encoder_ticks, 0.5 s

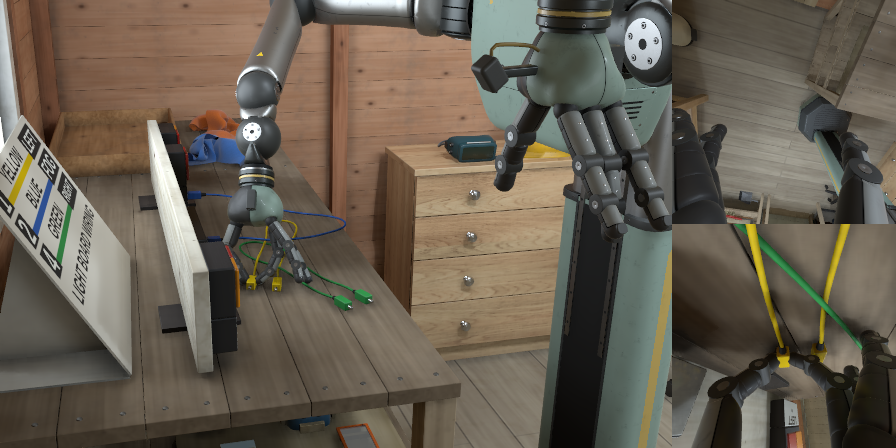R joints 94 51 -122 111 -32 -3 -9, 522 -146 19, 22 45 -87, -90 44 1, 8, tips 0 -14 144, 23 88 140, 0 12 146, -23 79 145. L joints -6 145 -5 108 -53 47 -145, 435 469 325, 0 0 -100, 0 -100 0, 126, tips 0 76 145, 23 -101 130, 0 -74 147, -23 -101 130. Torso joints 730. Base. Camera 889 1013 541, -38 -86 -34, -92 40 1
3115,2629,659,3307,1686,2015,1942,8,0,-14,144,23,88,140,0,12,146,-23,79,145,1976,3703,1989,3280,1441,2579,400,126,0,76,145,23,-101,130,0,-74,147,-23,-101,130,730,0,0,2048

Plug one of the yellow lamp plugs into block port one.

3140,2671,682,3379,1649,1939,2054,0,0,-5,141,23,79,145,0,-3,140,-23,76,146,1977,3703,1989,3281,1441,2579,400,126,0,76,145,23,-103,129,0,-74,147,-23,-103,129,730,0,0,2048
